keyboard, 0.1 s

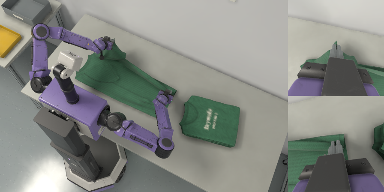R 181 1741 915, 36 65 67, 88 0 -47, 5. L -206 1598 1225, 36 64 68, 88 0 -47, 3. Base. Camera 2582, 0 89 45, 100 -1 0

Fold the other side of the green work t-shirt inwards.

R> z2 L> a6 f11 s11 x2
